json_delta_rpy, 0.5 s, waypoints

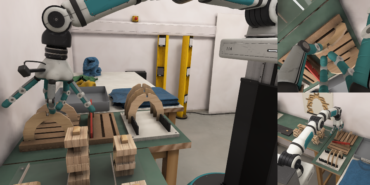R 831 -58 124, 13 -2 -99, -12 -99 0, 20, tips 0 -18 146, 113 -37 129, 10 15 147, -10 14 147, -112 -37 129. Base. Camera 781 525 320, -35 -90 -26, -93 36 2

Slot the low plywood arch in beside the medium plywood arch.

{"arm": {"position": {"x": 0.4, "y": 0.2, "z": -19.1}, "rotation": {"roll": 0.0, "pitch": -0.1, "yaw": 0.0}, "grip": 0.04, "thumb": {"thumb_x": 0.0, "thumb_y": 7.4, "thumb_z": 0.1}, "index": {"index_x": 0.3, "index_y": 0.3, "index_z": 0.1}, "middle": {"middle_x": -4.3, "middle_y": -6.4, "middle_z": 0.2}, "ring": {"ring_x": 4.8, "ring_y": -6.9, "ring_z": 0.2}, "little": {"little_x": -0.3, "little_y": 0.3, "little_z": 0.1}}, "base": {"forward": -0.1, "left": 0.0, "turn_left": 0.0}}
